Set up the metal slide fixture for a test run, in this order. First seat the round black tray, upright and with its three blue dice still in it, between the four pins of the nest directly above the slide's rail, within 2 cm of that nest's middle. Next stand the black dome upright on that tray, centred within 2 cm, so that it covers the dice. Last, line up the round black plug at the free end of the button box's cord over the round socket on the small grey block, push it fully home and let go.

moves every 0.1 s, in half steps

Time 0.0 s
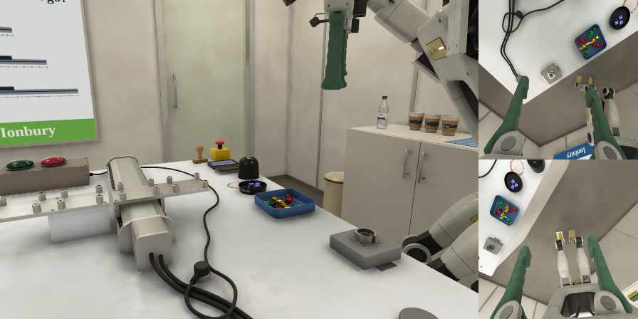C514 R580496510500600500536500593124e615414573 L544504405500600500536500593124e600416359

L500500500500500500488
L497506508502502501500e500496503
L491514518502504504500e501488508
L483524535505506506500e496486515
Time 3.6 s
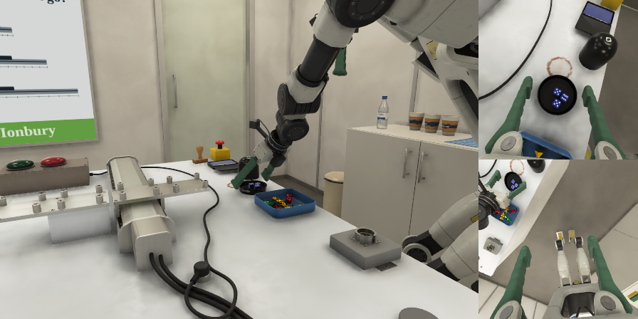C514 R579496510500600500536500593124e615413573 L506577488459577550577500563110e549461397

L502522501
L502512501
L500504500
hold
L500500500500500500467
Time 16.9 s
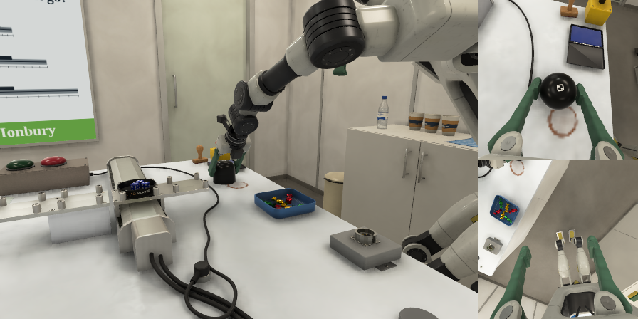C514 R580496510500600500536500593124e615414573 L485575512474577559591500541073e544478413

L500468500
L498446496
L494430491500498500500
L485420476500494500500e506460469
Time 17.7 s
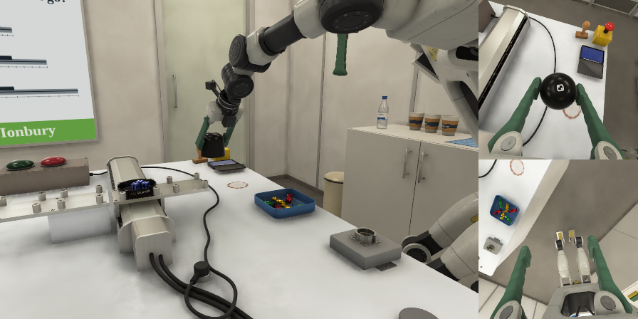C514 R580496510500600500536500593124e615414573 L475548497466577555585500553073e547464401

L445474418500484500500
L444484415500484500500
L444490412500482500500
L444496412499482502500
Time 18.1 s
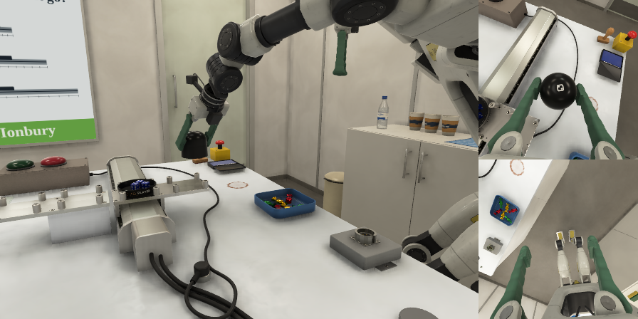C514 R580496510500600500536500593124e615414573 L464545480461577551579500562073e550462394

L443500414499482502500
L443500414500482500500e505512484
L444500412500482500500
L445500413499482502500
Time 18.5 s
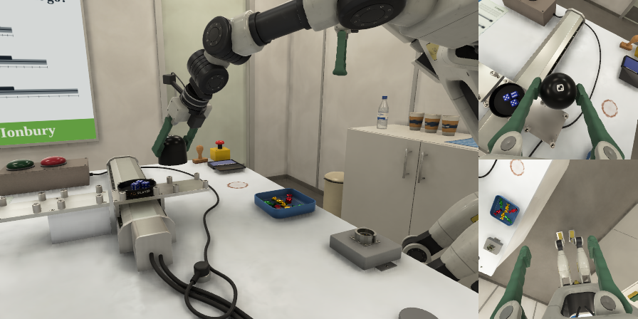C514 R579496510500600500536500593124e615414573 L452545461454577545570500572073e551464390

L446500416499482502500
L451500425500484500500
L460500437500486500500
L471500455499490502500
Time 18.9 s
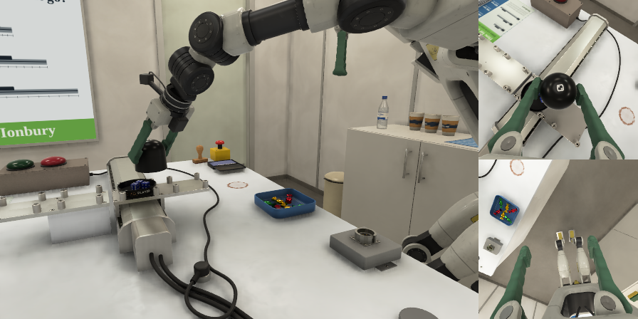C514 R579496510500600500536500593124e615414573 L440545443449577539560500580073e551465390

L482500471499494502500
L491500486
hold
L498500499
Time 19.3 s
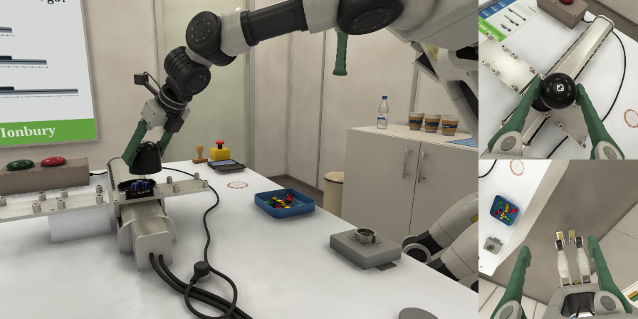C514 R580496510500600500536500593124e615414573 L439545440448576538559500581073e551465391

hold
hold
hold
L494502491
L487506478
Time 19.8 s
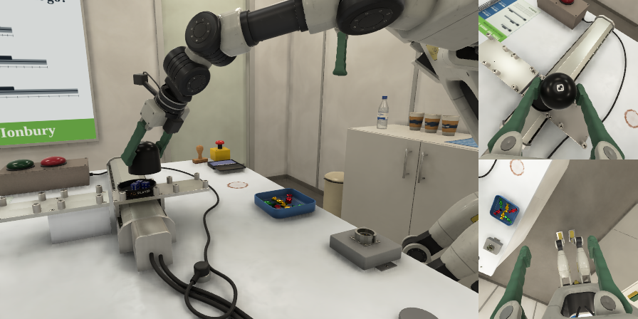C514 R580496510500600500536500593124e615414573 L438545439448577538559500581073e550466391

L483516469
L483522469
L490526480
L496524492
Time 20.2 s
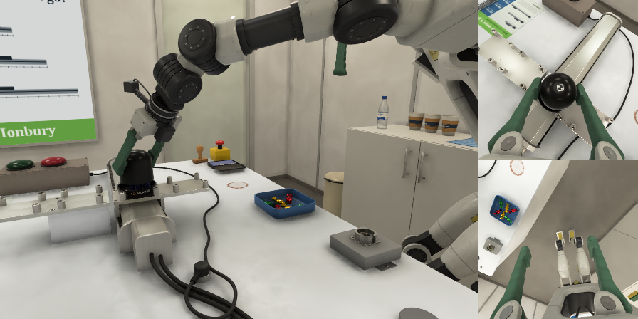C514 R579496510500600500536500593124e615414573 L435549433448577538559500581073e549469393

L500522500
L500518500
L500518500
L500518500
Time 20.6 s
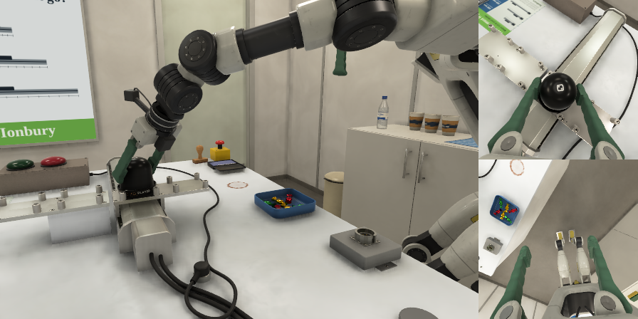C514 R580496510500600500536500593124e615414573 L435554433448577538559500581073e549472394

L500510500
hold
hold
L500504500500500500522
hold
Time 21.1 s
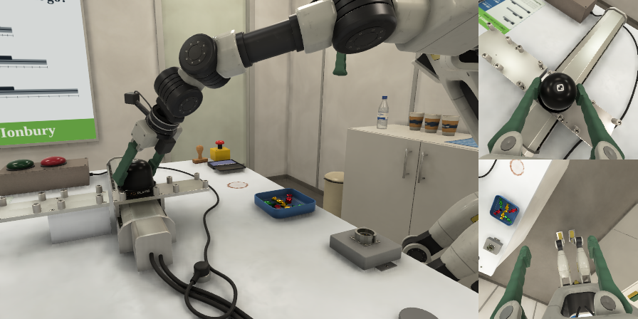C514 R580496510500600500536500593124e615414573 L435555433448576538559500581073e549473394

hold
hold
hold
hold
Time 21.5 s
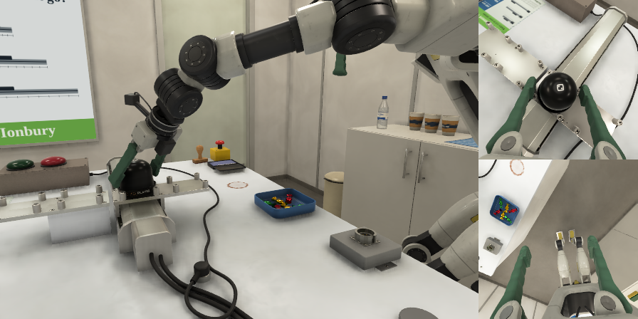C514 R580496510500600500536500593124e615414573 L435555433448576538559500581096e549473394

L501490498
L501476498
L502454497498502499500
L509434492496504499500
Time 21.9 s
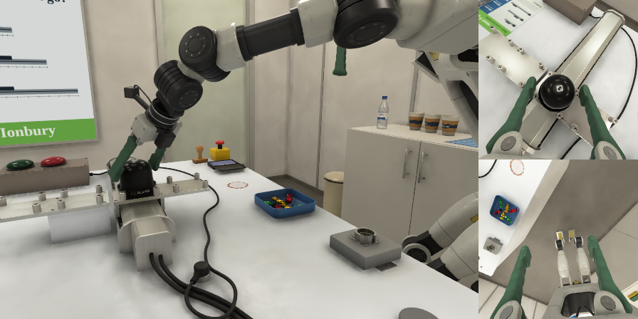C514 R579496510500600500536500593124e615414573 L435550433448577538559500581096e549470393

L517430481488510499500
L525444467481520498500
L529460459478526496500
L532474454474526495500
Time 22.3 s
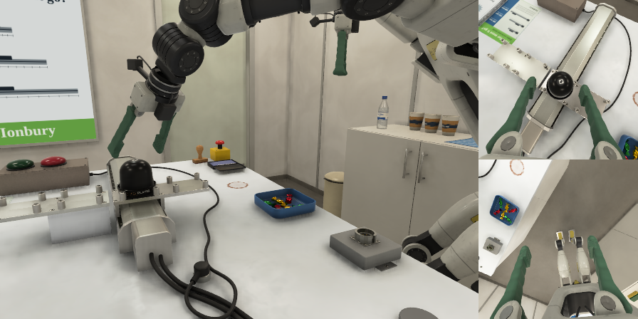C514 R580496510500600500536500593124e615414573 L439538427452580535567508574096e552459390

L534482455472528497500
L535490454475528496500
L535494454475526496460
L536498452472526497500
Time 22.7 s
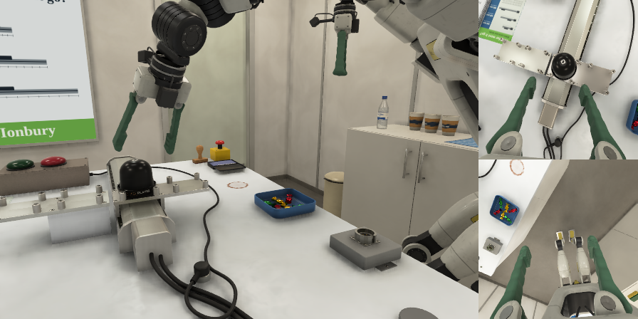C514 R580496510500600500536500593124e615414573 L448534416461588527583520553096e554451389

L536500452472526497500
L535502451474528495500
L535502451474528495500e507482498
L536502452475526496500
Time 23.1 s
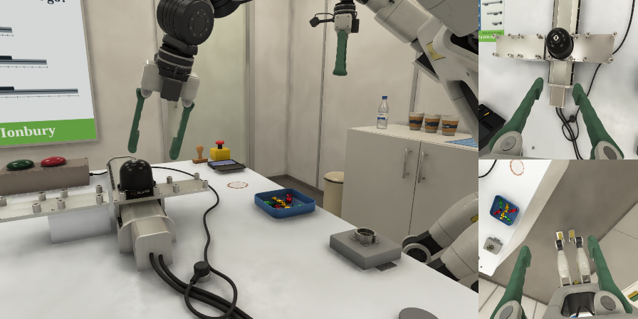C514 R580496510500600500536500593124e615414573 L455534406467593517591526532065e556445388

L535502451475526496500
L535504451472526497500
L532510454472526497500
L532514454474526498500
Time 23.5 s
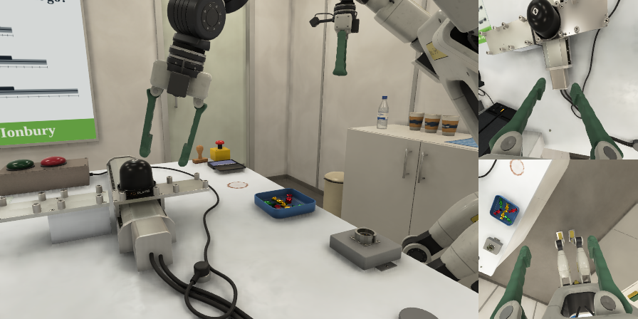C514 R580496510500600500536500593124e615414573 L463536395472596503596528505056e558441386

L532520454475528496500
L531524456475528496500
L530528460474526498500
L529534462472526497500
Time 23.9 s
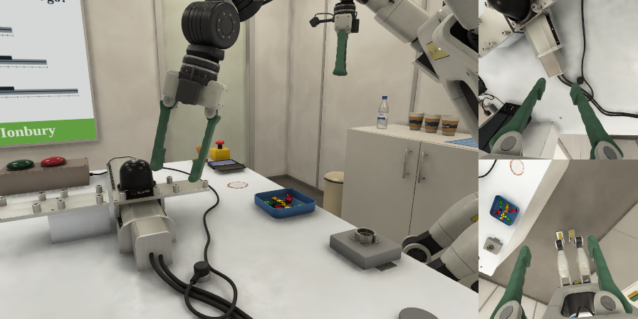C514 R580496510500600500536500593124e615414573 L471541385473596490595524479056e561438383

L526536462472526497500
L524538465474526498500
L523542467474526498500
L521546469475526496500
